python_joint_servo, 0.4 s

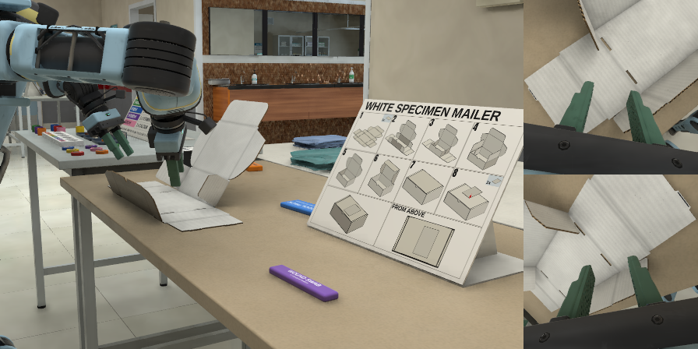R joints 111 64 -99 134 70 -57 110, 417 -191 107, 28 35 -89, -52 -73 -45, 40. L joints 130 61 -124 133 -120 40 31, 440 185 108, 39 -41 -83, -79 -61 -6, 40. Torso joints 425. Base. Camera -138 -1355 331, 54 82 -17, 83 -55 0
right.servo_j([1.929, 1.124, -1.732, 2.334, 1.219, -0.995, 1.916])
right.gripper.move(0.040)
left.servo_j([2.271, 1.065, -2.171, 2.316, -2.093, 0.695, 0.534])
left.gripper.move(0.040)
torso.move(0.425)
base.move(0.000, 0.000, 0.000)

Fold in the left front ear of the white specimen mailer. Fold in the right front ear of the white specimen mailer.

right.servo_j([1.878, 1.186, -1.712, 2.360, 1.229, -0.914, 2.112])
left.servo_j([2.225, 1.147, -2.137, 2.330, -2.035, 0.653, 0.236])
torso.move(0.424)
